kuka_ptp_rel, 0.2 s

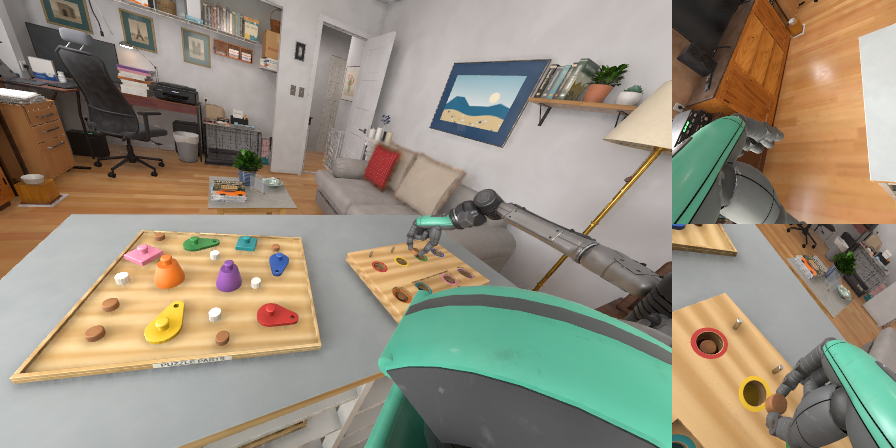R joints 94 133 -85 89 123 -58 -44, 241 -700 88, 1 0 -100, 99 -14 1, 8, tips 15 30 124, 15 62 125, 6 45 62, -10 42 56, -22 41 51. L joints 126 55 -53 109 89 -116 51, 447 220 385, 0 0 -100, -100 0 0, 96, tips 15 12 123, 21 -106 124, 4 -106 125, -13 -107 122, -28 -104 102. Torso joints 150. Base. Head -55 20. Camera 179 -76 414, 43 -77 -47, -79 -57 21

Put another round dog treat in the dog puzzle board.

R: PTP_REL {A1 0.86, A2 0.30, A3 -1.30, A4 -6.38, A5 0.33, A6 -0.54, A7 -1.94}
R: GRIP(0.0)
